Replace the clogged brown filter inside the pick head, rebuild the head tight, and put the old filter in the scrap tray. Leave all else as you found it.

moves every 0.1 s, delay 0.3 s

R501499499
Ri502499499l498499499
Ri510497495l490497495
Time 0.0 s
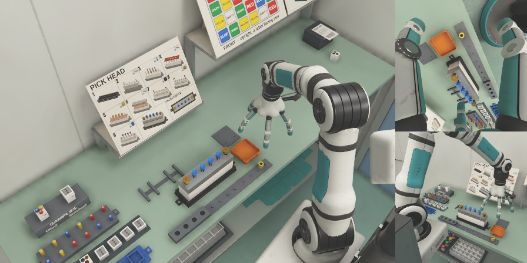C551 R562789489500600500435500424158t500410647i585472647m553573647r447573647l415472647e581673405

Ri519494489l481494489
Ri518494489l482494489
Ri516495489l484495489
Ri512496490l488496490
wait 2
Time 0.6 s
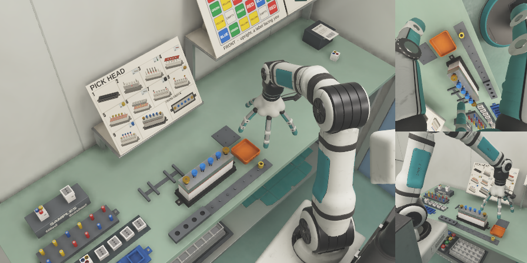C551 R562789489500600500435500424158t500410647i604466636m553573647r447573647l396466636e581673405

R500499499500501500500
R499497499500507500500t500504500i501500500m498497500r502497500l499500500
R497495499500514500500t500507500m496494500r504494500
R495494498500518500500t500510500m494492500r506492500
R492495498500518500500t500511500m494491500r506491500
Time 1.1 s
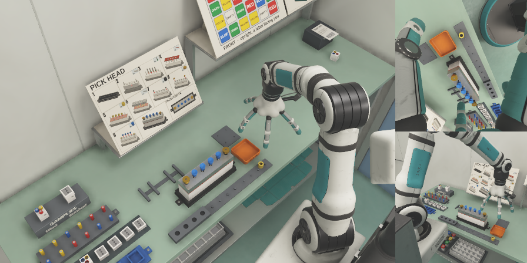C551 R562788489500600500432500426158t500411647i613463629m552572647r448572647l387463629e580673404

R489496497500517500500t500509500m494491500r506491500
R487497497500517500500t500507500m494491500r506491500
R485497497500518500500t500505500m493491500r507491500
R483498496500518500500t500505500m493491500r507491500
R482500495500517501500t500506500m493491500r507491500
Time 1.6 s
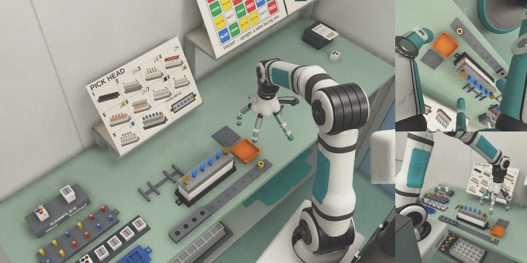C551 R556786488500600500412500452131t500426647i613463629m543559647r457559647l387463629e579673403

R481501495500517501500t500507500m493491500r507491500
R480501495500518500500t500508500m493491500r507491500
R479502496500518500500t500508500m493491500r507491500
R478504496500517500500t500509500m493491500r507491500
R478505495500517500500t500509500m493490500r507490500
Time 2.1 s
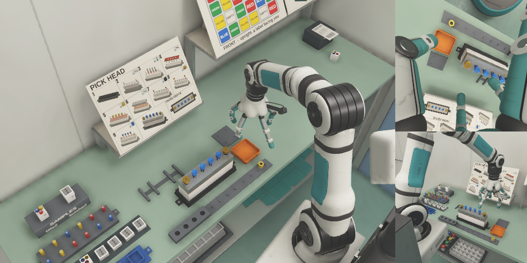C551 R546786486500600500401500484103t500435647i613463629m533546647r467546647l387463629e577673403

R479507495500517501500t500509500m493490500r507490500
R479508495500518501500t500509500m493490500r507490500
R480509496500518500500t500510500m493490500r507490500
R481511496500517500500t500511500m493490500r507490500
R482514496500517501500t500511499m493490499r507490499
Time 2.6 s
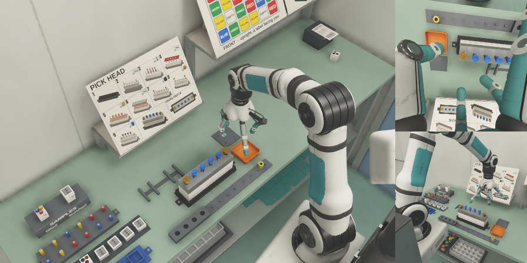C551 R534790484500600500402500518071t500449647i613464629m523532647r477532647l387463629e572675406

R483514496501518501500t500511499m496495499r504495499
R486516496501518500500t500511500m497496500r503496500
R488518497500517500500t500511500m499498500r501498500
R490521497500517501500t500506500m500499500r500499500
R492522498500517501500t500511495i499500501m493490495r507490495l501500501
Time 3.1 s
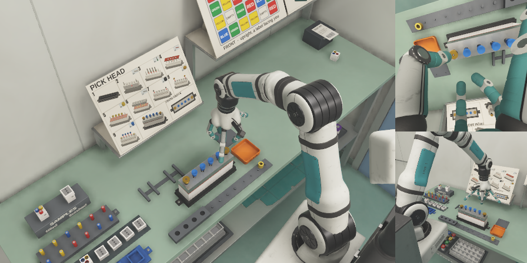C551 R524798482500600500413500549042t500465646i613464629m515521647r485521647l387463629e567677410

R496522498500516500500t500501500i500500499m499500500r501500500l500500499
R498520499500514500500t500503501
R500512499500508501500t500508497i499500501m496494497r504495497l501500501
Rt500499501i502499498m502502501r498502501l498499498
Rt500501500m501500500r499500500
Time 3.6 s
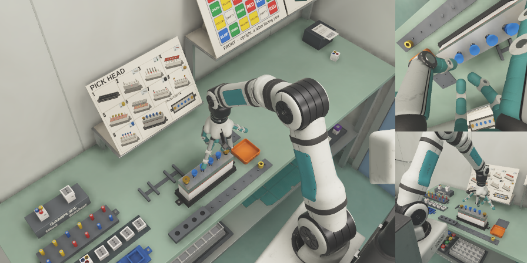C551 R520810481500600500431501573030t500474646i611464631m512518646r488518646l389464631e562682415

Rt500496503m504505502r496505502
hold
hold
hold
hold
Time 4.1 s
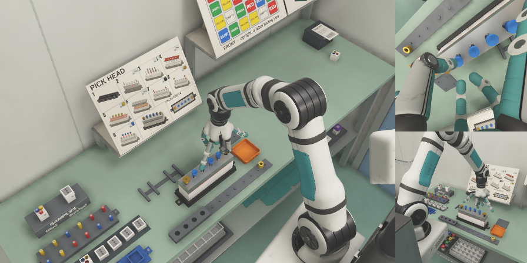C551 R520811481500600500433500574031t500476646i611464631m514519646r486519646l389464631e561682416

hold
R502498499
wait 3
R503509501
R505519502500500499500
R504523502
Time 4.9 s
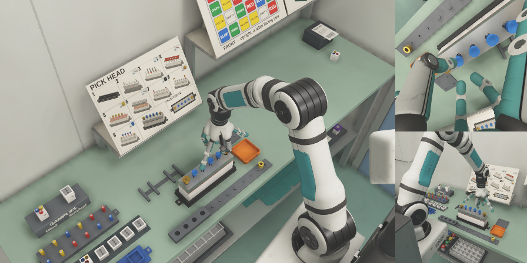C551 R520810481500600500433500574033t500476647i611464631m514520646r485520646l389464631e562682415

R502520500t500502500m499499500r501499500
R501515499t500506500m497496500r503496500
R501510499t500509500m495494500r505494500
R501505499t500508500m494492500r506491500
Rm497496500r503496500
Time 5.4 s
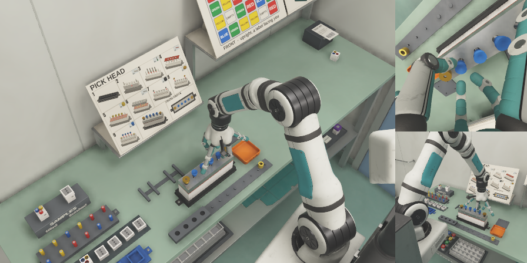C551 R521820482501600499433501574032t500477647i611464631m514519646r486520646l389464631e559686421

Rt500501500m500499500
Rt500512493i501500499m494493495r506493495l499500499
Rt500522485i498501502m488485488r511485488l502501502
Rt500529478i495502505m484479482r515479482l505502505
Rt500527480i493502506l507502506
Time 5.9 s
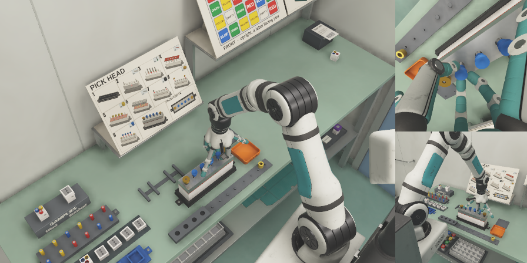C551 R521822482501600500433501574019t500483648i611464631m511514647r489514647l389464631e558686421

Rt500526481i493502506l507502506
R502497501i494502504r515480484l506502504
R504494502i496501503l504501503
R504492503i496501502l504501502
R504490503i495502503l505502503
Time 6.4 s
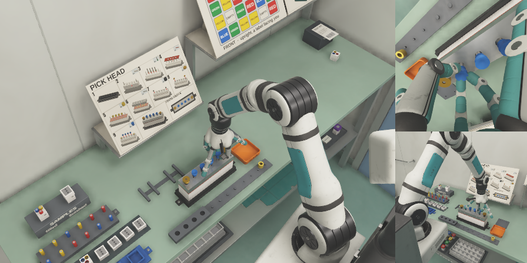C551 R521822482501600500433501574015t500486646i604466637m510513646r490513646l396466637e559686421

R504492502i497501502l503501502
R502494501i495502503l505502503
R501496500
hold
hold
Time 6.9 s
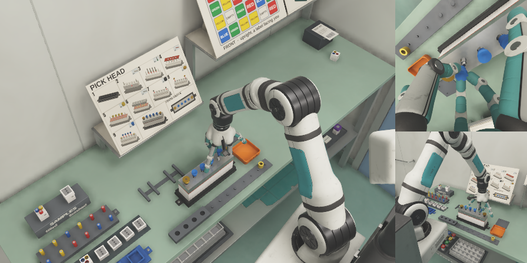C551 R523819483500600500433501574015t500486646i598468641m510514646r490513646l402468641e560685420

Ri498501501r516481484l502501501
hold
R503499497
R507497494
R514498489t500525482i498500501l502500501
R522503483
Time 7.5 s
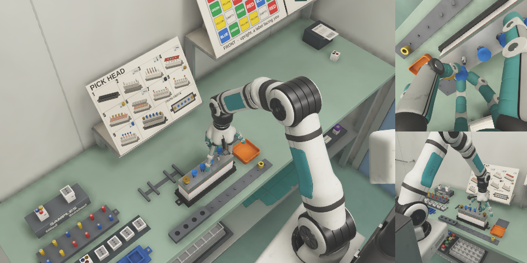C551 R523818483501600500433501574015t500486646i593470644m510513646r490513646l407470644e560685420

R527511478
R530521476m487482486r512483486
R528530478
R523538481
R517541487
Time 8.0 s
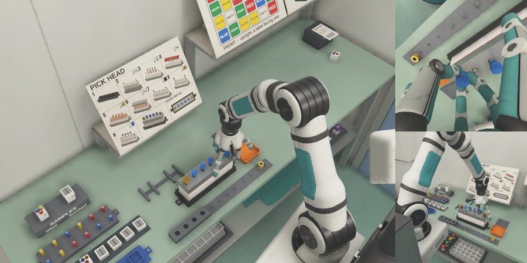C551 R533821475500600500433500574009t500489644i591470645m508511644r492511644l409470645e565681417

R511540492
R506534495
R503525497
R502516498t500512493m493491494r507491494
R501510499t500501500m500499500r500499500
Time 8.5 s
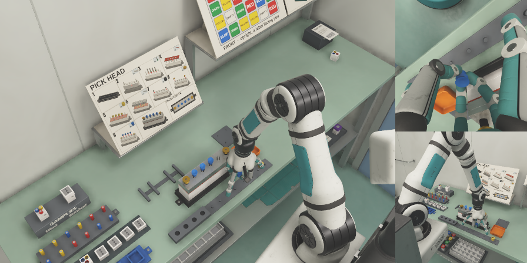C551 R542842468501600499433501574009t500490644i591470645m508511645r492511644l409470645e562689427

R501505500t500499500m500501500r500501500
R501502500
Rt500500499m500500499r500500499
Rt500500499m501500499r499501499
Rt500495499i501500499m503504499r497504499l499500499
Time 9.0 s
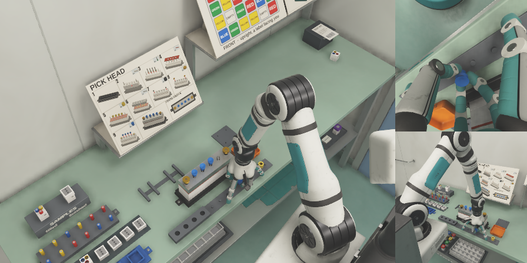C551 R543849467501600500433501574013t500487645i591470645m509512646r491512645l409470645e560693431

Rt500490501i511496493m505507501r495507501l489496493
Rt500489502i516495490l484495490
Rt500493502i517495488r497504502l483495488
R500499500i512496491m501502501l488497491
R500490500i507498494l493498494
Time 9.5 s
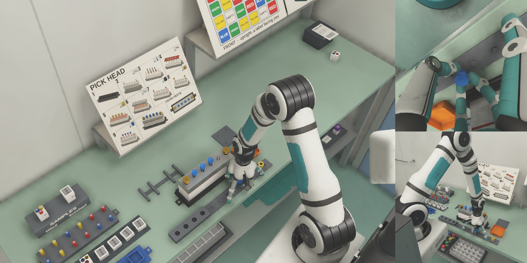C551 R543849467501600500433501574025t500480645i596469642m512517645r488517645l404469642e560693431

R500479500i505499496l495498496
R497465500
R493456501i502499498
R487452503
R481454505l499500499
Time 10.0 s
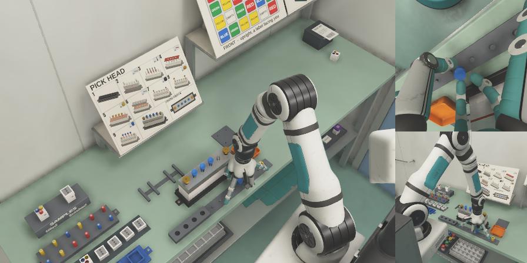C551 R542843468501600500433501574033t500476646i611464631m514520646r486519646l388464630e562688425

R473459507
R467465509
R461475511
R458485512l498499498
R465497510
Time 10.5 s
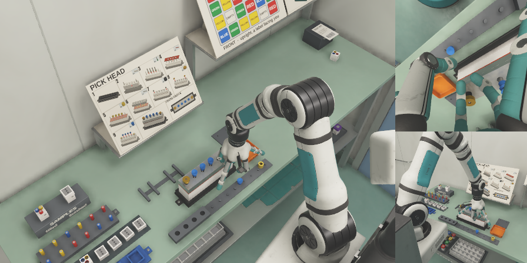C551 R532820470501600500433500574033t500476646i613463629m514520646r486520646l389464631e564679413

R477505506
R490506502l499500499
R498502501
R501500500
hold
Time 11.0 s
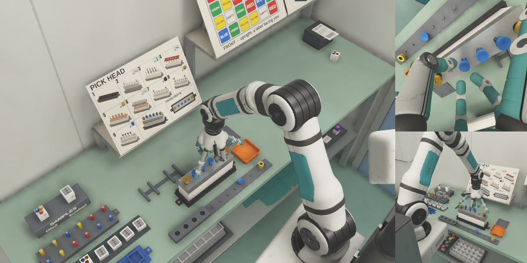C551 R514816475501600500433501574033t500476646i613463629m514520646r486520646l387463629e557683416

hold
R501503500l498499498
R501508500
R501510500
R501509499l499500499
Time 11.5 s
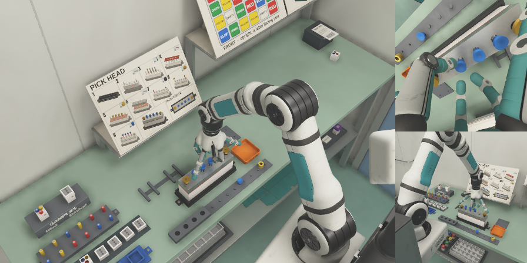C551 R514817475501600500433501574033t500476646i613463629m514520646r486520646l389464631e557684416

R501507499t500503500m498497500r503497500
R501505499t500507500m496494500r505494500
R501503500t500510500m494491500r506492500
Rt500504499m499498499r501498499
Rt500510495i498501502m494492495r506492495l501500500
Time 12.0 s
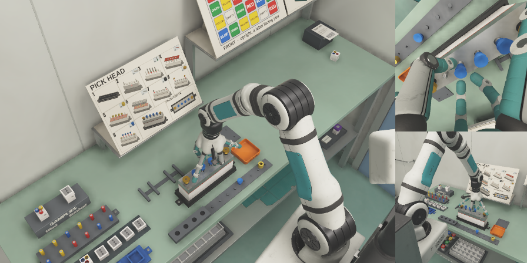C551 R514822475501600500433501574030t500477646i613463629m514519646r487518647l388464630e555686418

Rt500519488i496502504m489486489r511485489l503501502
Rt500526482i493503506m485480485r515479484l505502505
Ri493502506l505502504
Rt500524483i494502505l504501503
R502496500i494502505l504501503
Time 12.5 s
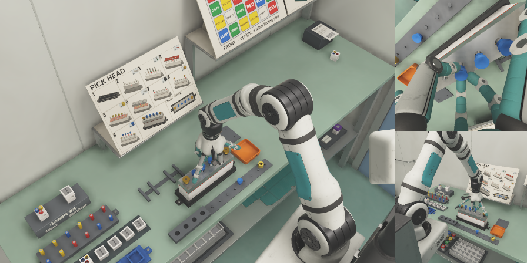C551 R514822475501600500433501574016t500485645i611464631m510513645r490513645l393465635e555686418

R503493501t500520487i494502505m488485489r512483488l506502504
R503491502t500518488m489487490r511485489
R503491501t500516489m490488491r511486490l503501502
R502493500t500516490l503501502
R501495500l503501502
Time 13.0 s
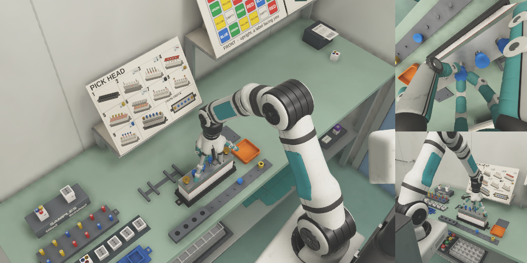C551 R514821476501600500433501574015t500485645i601467639m510513645r490513646l400468640e556685418

hold
hold
R501499499
hold
hold
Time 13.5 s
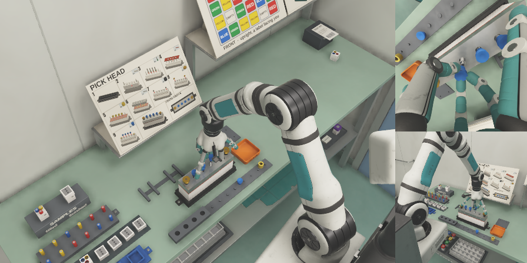C551 R515818476501600500433501574016t500485645i600468640m510513645r490513646l405469643e557684417

R505498497
R509497493
R517499487
R524504481
R528514477
R529524476
R526534479500501500500m491490493r509490493
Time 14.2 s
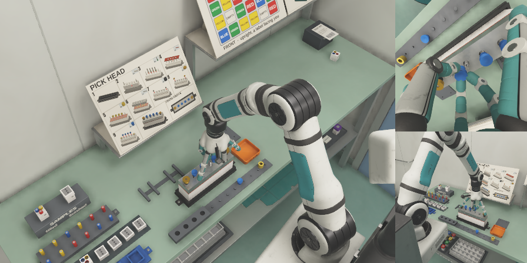C551 R520818472501600500433501574016t500485645i600468640m510513645r490513646l405469643e560681414

R521540483
R515541488500500500500t500514491m490489492r509489491
R510539493t500516489m489487489r511486489
R505531496t500519487m487485487r512484487
R502521498t500517488m489486489r511486489
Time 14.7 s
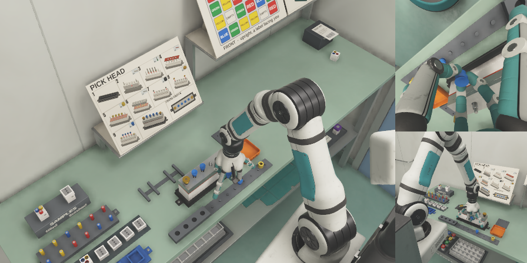C551 R533835461500600500433500575010t500488643i600468640m508511645r492511645l405469643e559685420

R501513499t500507496m495494496r505494496
R501509499t500499500m500500501r500501500
R501505499m500501500
Rt500499500m501501500r500501500
Rr500501499
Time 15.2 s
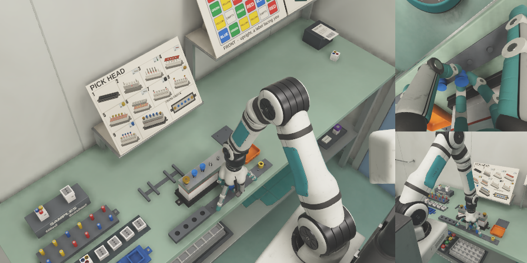C551 R534848460500600500433500575010t500487644i600468640m508511645r492511645l405469643e555692427

R501499500t500498499m501502499r499502499
Rt500494500i503499498m504506500r496506500l496499497
Rt500491502i507498494m505507501r495506502l491497493
Ri510497492m504506502r496506502l487496490
Rl488496491
